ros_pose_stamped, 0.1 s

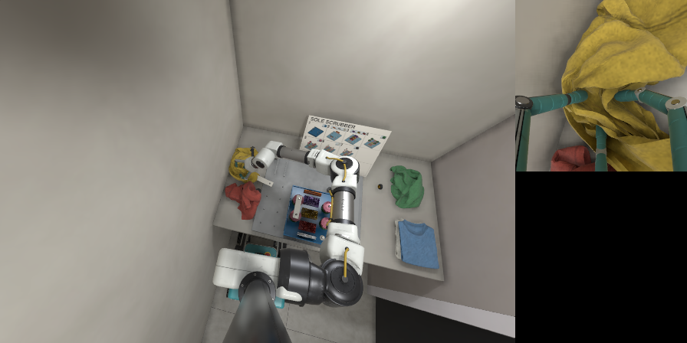R 520 190 809, 13 48 -87, -23 -83 -50, 44, tips 0 -28 199, 24 14 199, -25 14 199. Base. Camera 46 5 1915, 40 7 -92, 16 -99 0
pose: {position: {x: 0.5202, y: 0.1895, z: 0.8090}, orientation: {x: -0.957, y: 0.129, z: -0.034, w: 0.258}}
gripper: {position: 0.0436}
thumb: {thumb_x: 0.0000, thumb_y: -0.0284, thumb_z: 0.1992}
index: {index_x: 0.0237, index_y: 0.0142, index_z: 0.1989}
middle: {middle_x: -0.0247, middle_y: 0.0145, middle_z: 0.1992}
base: {forward: 0.0000, left: 0.0000, turn_left: 0.000}

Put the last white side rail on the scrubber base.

pose: {position: {x: 0.5203, y: 0.1882, z: 0.8128}, orientation: {x: -0.960, y: 0.124, z: -0.035, w: 0.250}}
gripper: {position: 0.0450}
thumb: {thumb_x: 0.0000, thumb_y: -0.0292, thumb_z: 0.1993}
index: {index_x: 0.0255, index_y: 0.0141, index_z: 0.1989}
middle: {middle_x: -0.0255, middle_y: 0.0146, middle_z: 0.1993}
base: {forward: 0.0000, left: -0.0001, turn_left: 0.000}
